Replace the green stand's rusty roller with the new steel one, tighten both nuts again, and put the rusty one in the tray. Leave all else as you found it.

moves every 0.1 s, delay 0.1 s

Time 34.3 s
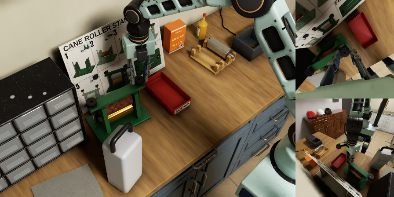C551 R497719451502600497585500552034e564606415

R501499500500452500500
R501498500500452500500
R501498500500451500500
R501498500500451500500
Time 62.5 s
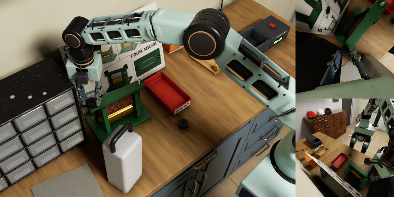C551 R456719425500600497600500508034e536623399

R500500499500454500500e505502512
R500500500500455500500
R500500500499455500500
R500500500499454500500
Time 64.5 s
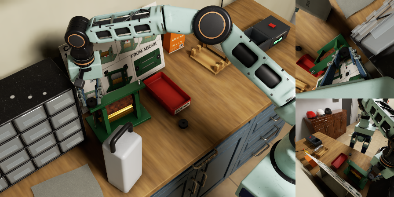C551 R455718429499600503411500455034e542630415

R500500500500456500500
R500500500500464500500
R500499500500474500500
R500499500500486500500
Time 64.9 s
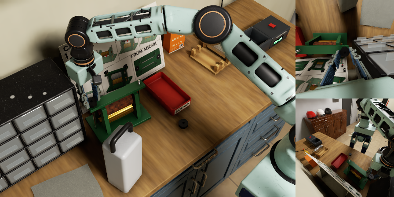C551 R454718428498600502439500421034e542632417

R500500500500495500500
hold
hold
R500500500500500500514
R500500500500500500510
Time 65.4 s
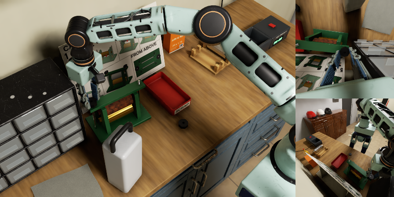C551 R454718428497600502443500418034e542632417

hold
hold
R500500500500506500500
R500500500500515500500e500501501
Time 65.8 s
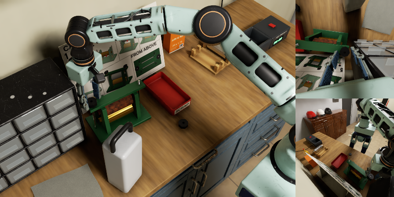C551 R454718428497600502442500418046e542632417

R500500499500527500500
R500500500500540500500
R500499500500546500500
R500499500500549500500
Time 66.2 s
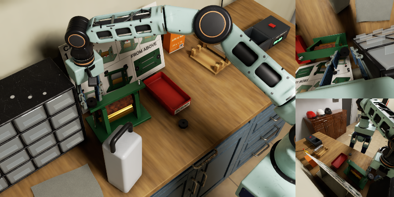C551 R455718429498600503412500453044e542630416

R500500500500549500500
R500501499500549500500
R500500500500549500500
R500500500500549499500e498498494
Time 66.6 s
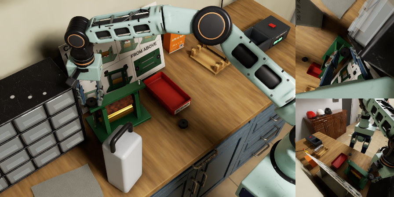C551 R457718429501600503403500525044e541628412

R500500500500548500500
R500501501500549500500
R500499500500549500500
R500499499500548500500
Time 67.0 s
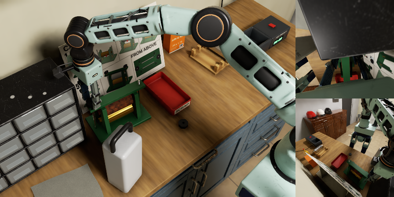C551 R458718428503600502445500583044e540626409

R500500500500549500500
R500501500500549500500
R500500501500548500500
R500500500500548500500
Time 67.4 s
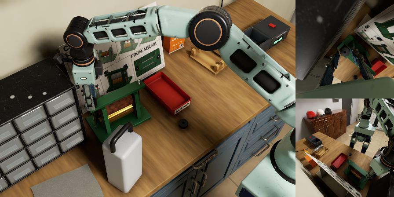C551 R458718426503600499524500597044e538624405

R500500500500549500500
R500500499500549500500e498498495
R500500500500549500500
R500500500500549500500
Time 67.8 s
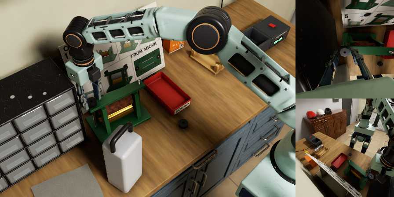C551 R458718425502600497577500564044e537623403

R499500500500548500500
R499500500500548500500
R500500500500549500500
R500500500500549500500
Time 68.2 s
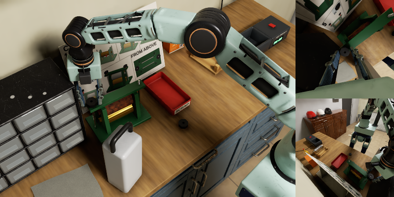C551 R456719425500600497600500496044e535623399

R500500500500549500500
R500500500501548500500
R501500500501549500500
R501500499500548500500
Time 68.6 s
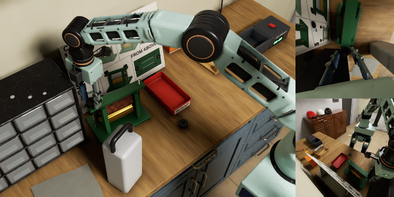C551 R454718425498600498571500430044e534622394

R500500500500543500500
R500501500500534500500
R500501500500521500500
R500500500500509500500
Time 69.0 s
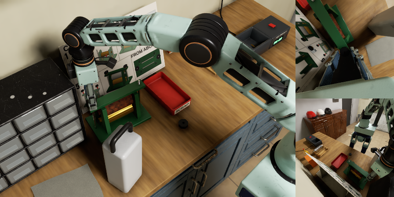C551 R454719426497600500521500402044e533622392

hold
hold
R500500500500500500460
R500500500500500500460
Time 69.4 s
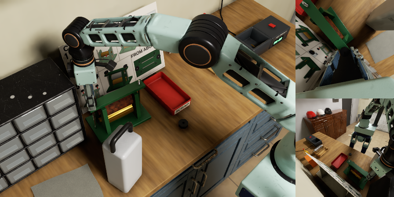C551 R454719426497600500517500401044e533622392

R500500500500500500460
R500500500500499500463
hold
R500500499500500500500
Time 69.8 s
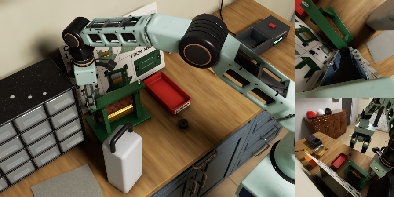C551 R454719426497600500517500402034e533622392

hold
hold
R500500499500490500500
R500500500500478500500
R500500500500465500500e504500510
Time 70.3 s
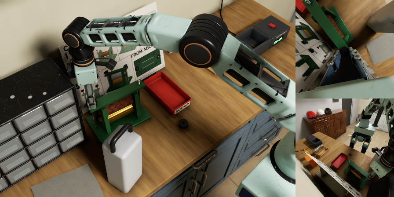C551 R454719426497600499533500405034e533622392

R500500499500456500500
R500500499500452500500
R500500500500452500500
R500500500500452500500
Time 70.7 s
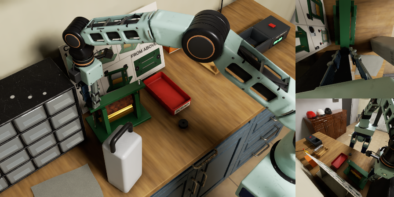C551 R455719425498600498585500448034e535622397

R500500500500451500500
R500500500500451500500
R500500500500451500500
R500500500500451500500
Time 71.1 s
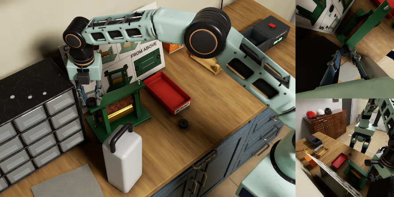C551 R457718425500600497598500518034e536622400

R500500500500451500500
R500500500500451500500
R499500500500452500500
R499500500500451500500
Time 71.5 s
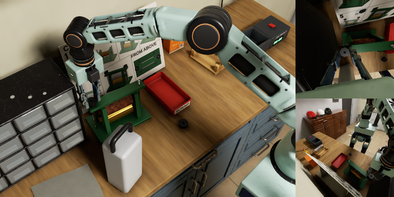C551 R458718426502600498561500579034e538623404

R500500500500451500500e504505511
R500500500500451500500
R500500500500452500500
R499500499500451500500
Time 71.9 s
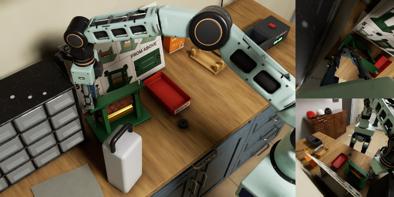C551 R458718427503600500492500600034e539625408

R499500499500451500500
R499500499500452500500
R499500499500451500500
R499500499500451500500
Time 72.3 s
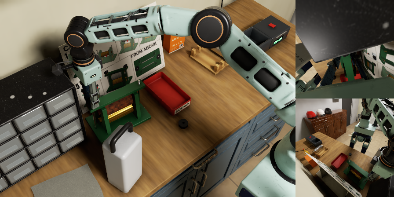C551 R457718429502600502421500562034e540627411

R499500499500451500500
R500500499500452500500e503506509
R500500499500451500500
R500500499500451500500
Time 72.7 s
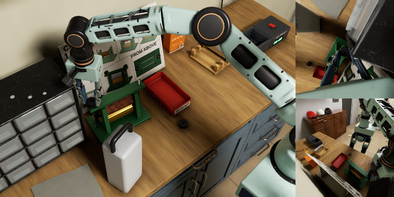C551 R456718429500600503400500494034e541629414

R499500499500451500500
R499500499500451500500
R500500499500452500500
R500500499500462500500
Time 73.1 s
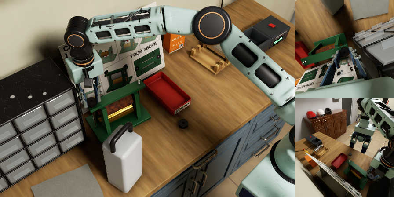C551 R454718429498600503423500436034e542631416

R500500499500472500500
R500500499500485500500
hold
hold
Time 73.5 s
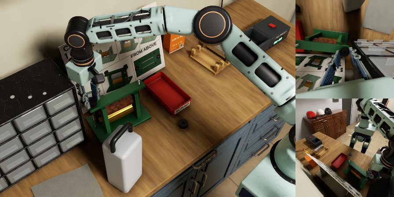C551 R454718428498600502443501418034e542632417

R500500499500500500515
R500500499500500500510
hold
hold
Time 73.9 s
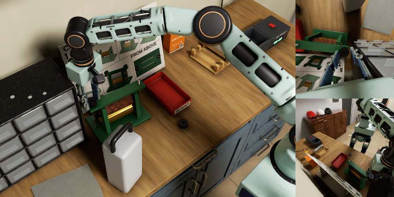C551 R454718428498600502443500418044e542632417

R500500501500502500500
R500500501500511500500
R500500500500521500500
R500500500500534500500e500498499
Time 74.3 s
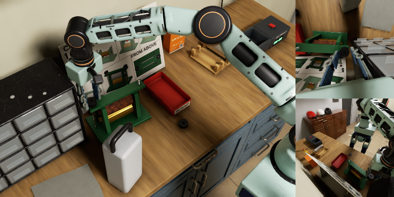C551 R454718428498600503430500428044e542632416

R500500500500543500500
R500501501500548500500
R500500500500549500500
R500499500500548500500
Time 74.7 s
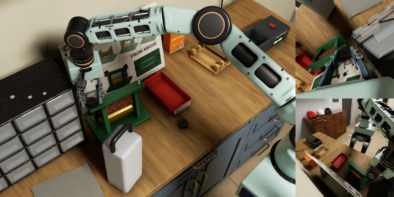C551 R456718429500600503400500498044e541630414

R500500500500548500500
R500500500500549500500
R500499500500549500500
R501500500500548500500
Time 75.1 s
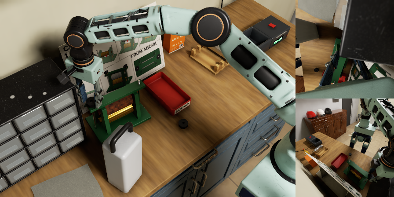C551 R457718429502600502424500565044e540627411

R500500500500548500500e499497495
R500500500500549500500
R500500500500548500500
R500500499500549500500
